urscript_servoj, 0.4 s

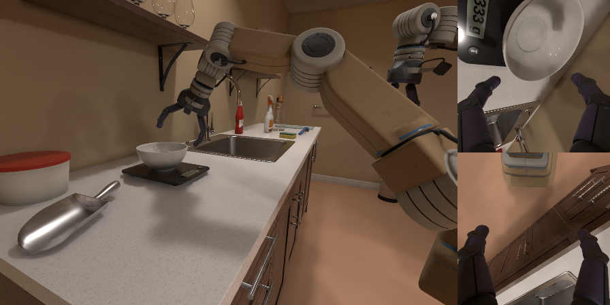R joints 168 -18 -129 59 26 96 168, 279 55 1095, 0 0 -100, 0 100 0, 126, tips 0 -74 146, 0 74 147. L joints 142 10 120 50 53 41 81, 560 582 1034, 46 32 -83, 23 86 46, 104, tips 0 63 146, 0 -57 147. Torso joints 312. Camera -121 669 1137, 91 -34 -23, -34 -94 3
servoj([2.9357, -0.3144, -2.2598, 1.0336, 0.4488, 1.6836, 2.9377]) # right
rq_move(0) # right
set_thumb([0.000, -0.074, 0.146]) # right
set_index([0.000, 0.074, 0.147]) # right
servoj([2.4751, 0.1797, 2.0906, 0.8813, 0.9216, 0.7117, 1.4114]) # left
rq_move(44) # left
set_thumb([0.000, 0.063, 0.146]) # left
set_index([0.000, -0.057, 0.147]) # left
set_torso([0.312])

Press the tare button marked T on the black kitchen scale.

servoj([2.4471, 0.1474, 1.9908, 0.8526, 1.1037, 0.6427, 1.0654]) # left
rq_move(86) # left
set_thumb([0.000, 0.053, 0.147]) # left
set_index([0.000, -0.038, 0.147]) # left
